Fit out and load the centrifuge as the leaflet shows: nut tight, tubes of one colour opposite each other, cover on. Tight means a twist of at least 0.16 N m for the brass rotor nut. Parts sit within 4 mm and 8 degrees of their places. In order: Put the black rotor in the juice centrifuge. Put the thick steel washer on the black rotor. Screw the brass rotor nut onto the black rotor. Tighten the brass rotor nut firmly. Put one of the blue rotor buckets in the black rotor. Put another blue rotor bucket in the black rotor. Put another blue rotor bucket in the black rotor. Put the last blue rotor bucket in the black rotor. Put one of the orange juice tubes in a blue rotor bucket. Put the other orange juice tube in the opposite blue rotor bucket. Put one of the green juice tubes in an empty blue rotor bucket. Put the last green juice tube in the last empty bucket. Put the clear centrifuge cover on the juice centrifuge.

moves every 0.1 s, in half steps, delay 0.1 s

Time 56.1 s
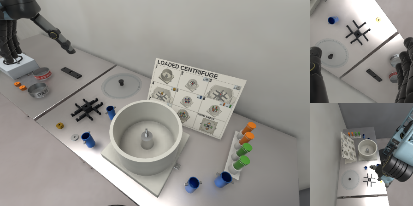C548 R403560368500600500402500482152t500408676i530590678m500590678r470590678e435433273

hold
R500514503500504500500t500503500i500497500m500497500r500497500
R500536507500508500500t500507500i500493500m500493500r500493500
R504562512500514503500t500510500i500490500m500490500r500490500
R506576515500520503500t500511500i500489500m500489500r500489500
R506582515500526503500t500509499i500490499m500490499r500490499
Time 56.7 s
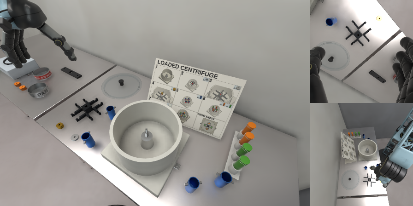C548 R403568370499600500401499489142t500416677i530581679m500581679r470581679e435435277

R502582516501528502500t500508499i500490499m500490499r500490499
R503584518502530503500t500506500i500490500m500490500r500490500
R505584516502532503500t500506500i500489500m500489500r500489500
R506584515502536503500t500507500i500489500m500489500r500489500
R503584515502536503500t500508500i500488500m500488500r500488500
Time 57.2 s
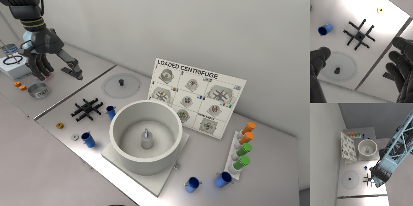C548 R404589374497600500401497516115t500426676i530565678m500565678r470565678e434442292

R503584515502536503500t500509499i500488500m500488500r500488500
R507584517502536503500t500509499i500488500m500488500r500488500
R505584516502534503500t500509500i500488500m500488500r500488500
R505584516502532503500t500510500i500488500m500488500r500488500
R505584516502530503500t500510500i500489500m500489500r500489500
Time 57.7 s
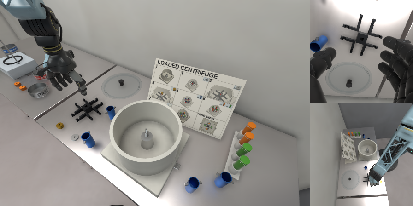C548 R405611379495600502411494545086t500438676i530548678m500548678r470548678e431451305

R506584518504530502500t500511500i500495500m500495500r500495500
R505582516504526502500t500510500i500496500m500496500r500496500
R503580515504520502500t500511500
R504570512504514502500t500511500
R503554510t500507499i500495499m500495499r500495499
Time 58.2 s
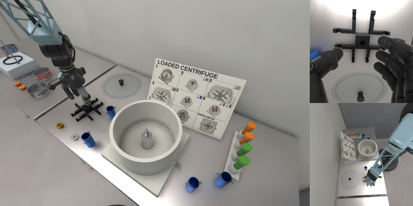C548 R407632383494600505424492564063t500452676i530539678m500539678r470539678e428464319

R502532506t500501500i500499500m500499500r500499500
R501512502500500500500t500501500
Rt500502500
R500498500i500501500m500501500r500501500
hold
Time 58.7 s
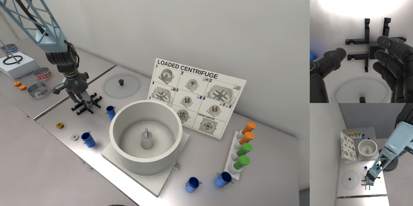C548 R407638384493600506425491566057t500458676i530538678m500538678r470538678e427469323

hold
hold
R486498525500496500500
R475500551500494500500
R469522562500492500500
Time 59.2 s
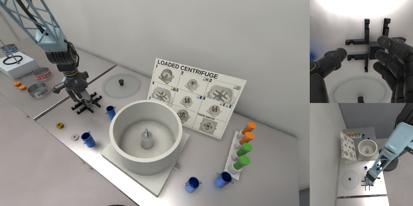C548 R405638387493600506424491564056t500459676i530538678m500538678r470538678e427470324

R475546553500492500500
R483554535500494500500
R492546516500496500500
R498534504
R500522500503498500500
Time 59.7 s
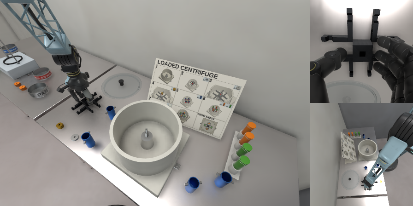C548 R401648396493600504421492560056t500459676i530538678m500538678r470538678e424482332

R500512500
hold
Rt500503500i500497500m500497500r500497500
Rt500507500i500494500m500493500r500494500
Rt500510500i500490500m500490500r500490500
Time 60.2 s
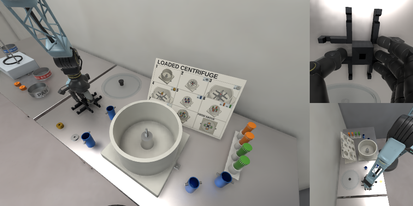C548 R401650397493600506420491560054t500460676i530537678m500537678r470537678e424483333

Rt500512500i500489500m500489500r500489500
Rt500511500i500489500m500495500r500490500
Rt500505499i500499500m500498499r500499500
R503504498t500514495i500494498m500492497r500497498
Rt500524489i500487495m500486495r500492496
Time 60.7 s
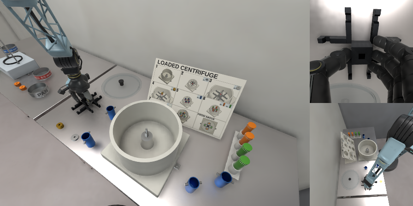C548 R401650397492600506420490560038t500469676i530531678m500530678r470527678e425483333

Rt500525489i500486496m500484495r500489496
Rt500527489i500488497m500479494r500487497
R500494500i500493499m500475493r500493499
R500484500m500472493
R501464502t500523491i500497500m500469492r500499501
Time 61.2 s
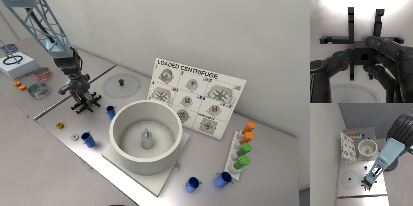C548 R401650396493600506420491560034t500477673i530515674m500534678r470516674e425483333

R503442500m500468491
R503430500t500519493
R502436499t500517494i500500501m500474493r500500501
R500456500t500514495i500502501m500475494r500502501
Rt500512496i500503501m500477494r500503501
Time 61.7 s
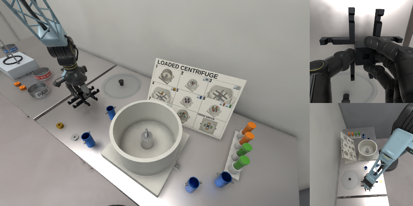C548 R401636396493600506420491560034t500478674i530513674m500536680r470516676e425475327

Rt500509497i500504501m500478494r500504501
Rt500508498i500504502m500479495r500505502
Rt500507498i500504502
R502492499t500506498i500503501
R502472496t500506498m500482495
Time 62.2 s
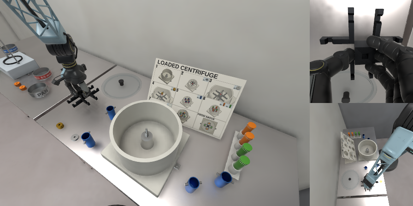C548 R401635397493600505420491560035t500476675i530518676m500535680r470520677e426473326

R505448494t500505498i500502500r500503500
R518416484501500502500i500502500r500504500
R537398473m500481495
R561396455501498502500t500510497i500499500m500479494r500501500
R579406442t500514496i500497500m500478494r500498500
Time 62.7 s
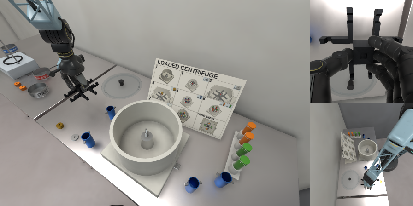C548 R406618393493600506420490560036t500473676i530521676m500532679r470522677e430463318

R589420432500498503500t500516494i500496499m500478493r500496499
R594430426e553436417
R601444421500498503500t500515495m500480494r500498500
R604452419t500514496i500501500m500481495r500499500
R608462418501498502500t500513496m500482495r500500501
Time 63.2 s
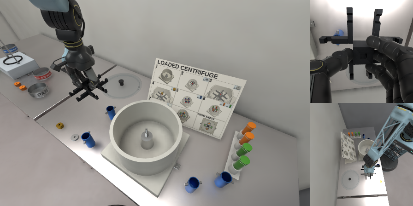C548 R429601375491599508419488558035t500474675i530517675m500532679r470520677e443445297

R608466418
R607472416500498503500t500512497r500501501
R607474416500498503500t500511497i500501501m500483495r500501500
R608480418t500510497
R608482418t500509497i500502501r500502500
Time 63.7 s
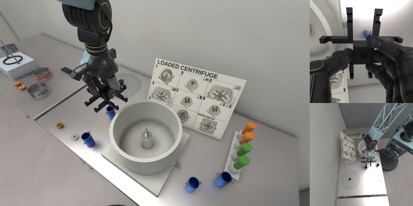C548 R456593354488599509419485556035t500473676i530519676m500532679r470521678e455436276

R608484418501498502500t500508497m500484495
R608486418m500485496r500503501
R606488417i500501500
R599492422498500501500m500481494r500502500
R586504434t500510497r500501500
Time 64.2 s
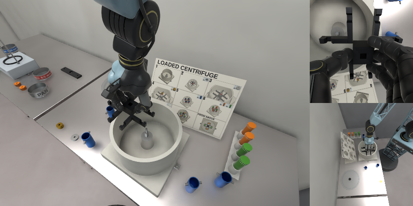C548 R483590333487599510418484555036t500473676i530520677m500532679r470522678e462432261

R568516447t500511497i500499500r500499500
R539528472t500513496m500480494
R516532488i500498499r500499500
R502528499
R500520500m500482495
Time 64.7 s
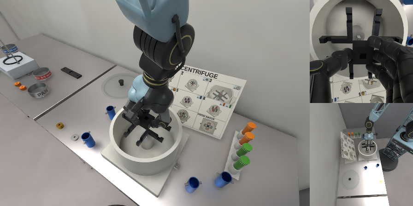C548 R495596323486599510418483555035t500472676i530519676m500531679r470522678e469433259

R499510498
Rt500512496i500501500m500481494r500501500
R500498500
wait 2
R496514508498498494500
R492530516496498488500t500513496i500499500m500480494r500499500
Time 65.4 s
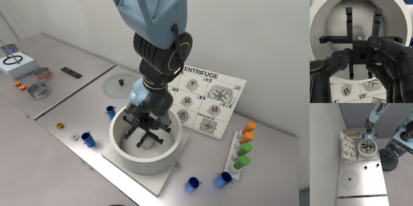C548 R495598323487599509418484555035t500473676i530519676m500531679r470522678e471434261

R490542517495500489500
R494542509497500492500
R500542500
R500540497
R499538498
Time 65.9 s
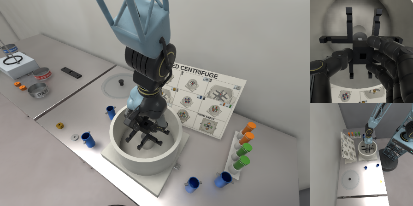C548 R494608326493600506417491555035t500473676i530519676m500531679r470522678e473438271

R499534498
R500530500t500512496i500501500m500481494r500501500
R500528500
R501526502
R500524500t500509497m500485496
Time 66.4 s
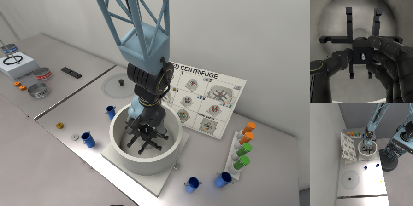C548 R494618326494600507417491555035t500473676i530519676m500531679r470522678e478443278

R500514500t500503499m500495499
Rt500499500m500501500
hold
Rt500499500i500501500r500501500
Rt500499500i500502500m500501500r500502500
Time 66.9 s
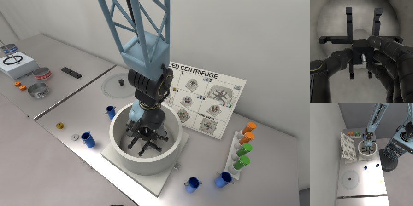C548 R494621326494600507417491555038t500471676i530519676m500533679r470522678e480445280

Rt500497500i500504500m500503500r500504500
Rt500492500i500510501m500506499r500511500
Rt500490500i500514502m500508499r500517500
Ri500515502m500505499r500519500
R498502501i500515502m500502500r500513501
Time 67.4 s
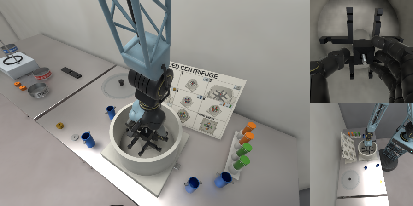C548 R494621326494600507417491555052t500464676i530529677m500540679r470534678e480445280

Ri500512502m500498500r500502501
R500500500i500509501m500497500r500497500
R499494498i500507501
R497484500r500497500
R500464500i500498500
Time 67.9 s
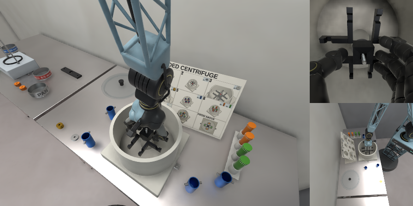C548 R493620326493600507417491555054t500461676i530543678m500538678r470539678e480445280

R500446500i500495500
R502430499
R499424498
R500432500
R500450500
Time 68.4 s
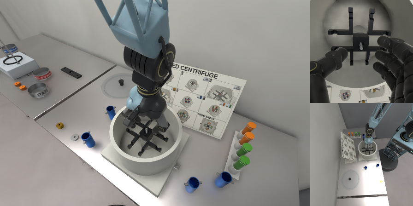C548 R493605326494600507417491555054t500460676i530539678m500538678r470538678e472437269

R501474502
hold
hold
hold
Rt500497501i500504501m500502501r500505501
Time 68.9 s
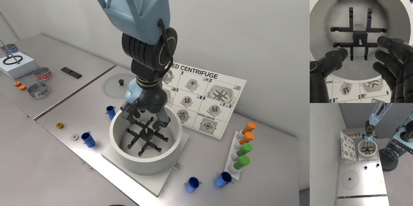C548 R494600326494600507417491555054t500460676i530538678m500538678r470538678e468435265

Rt500484504i500520502m500515503r500520502
Rt500465505i500552498m500534504r500554498
Rt500453500i500569487m500543500r500572485
Rt500463497i500557483m500538496r500564477
Ri500533484r500530486
